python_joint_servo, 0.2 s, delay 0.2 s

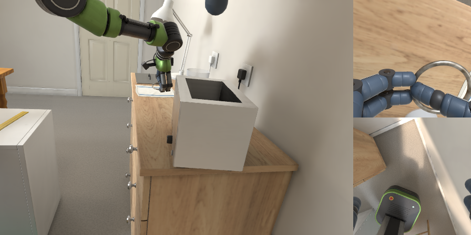R joints -22 43 69 43 -107 97, 639 80 358, 8 4 -100, 47 -88 0, 126, tips 0 -75 146, 12 74 147, -12 74 147. L joints 71 9 73 -46 -70 -89, 161 706 76, -2 16 -99, -84 53 10, 0, tips 0 7 127, 12 -5 130, -12 -6 130. Torso joints 792. Camera 692 -42 333, -48 79 -37, 83 55 11
right.servo_j([-0.378, 0.756, 1.204, 0.743, -1.872, 1.685])
right.gripper.move(0.126)
right.move_thumb(0.000, -0.075, 0.146)
right.move_index(0.012, 0.074, 0.147)
right.move_middle(-0.012, 0.074, 0.147)
left.servo_j([1.236, 0.164, 1.283, -0.802, -1.219, -1.559])
left.gripper.move(0.000)
left.move_thumb(0.000, 0.007, 0.127)
left.move_index(0.012, -0.005, 0.130)
left.move_middle(-0.012, -0.006, 0.130)
torso.move(0.792)

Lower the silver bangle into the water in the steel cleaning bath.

right.servo_j([-0.379, 0.756, 1.205, 0.743, -1.872, 1.686])
left.servo_j([1.061, 0.134, 1.566, -0.758, -1.394, -1.688])
left.move_thumb(0.000, -0.006, 0.118)
left.move_index(0.012, 0.007, 0.122)
left.move_middle(-0.012, 0.007, 0.122)
